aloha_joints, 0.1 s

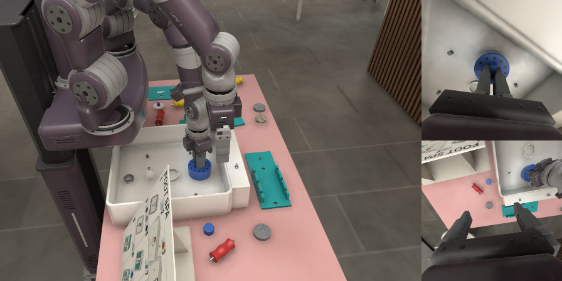R joints 24 -6 30 114 0 41 -24, 324 -306 1113, 1 0 -100, 0 100 0, 94. L joints -51 46 35 86 1 13 -109, 293 -102 849, 0 0 -100, 35 -94 0, 13. Torso joints 805. Base. Camera 230 -895 1637, 9 75 -66, 99 -12 0
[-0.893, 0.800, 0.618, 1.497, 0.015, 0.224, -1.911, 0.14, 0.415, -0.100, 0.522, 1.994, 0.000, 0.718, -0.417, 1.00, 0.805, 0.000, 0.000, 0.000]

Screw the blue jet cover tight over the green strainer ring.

[-0.893, 0.805, 0.619, 1.493, 0.015, 0.225, -1.994, 0.00, 0.415, -0.100, 0.521, 1.994, 0.000, 0.719, -0.417, 1.00, 0.805, 0.000, 0.000, 0.000]
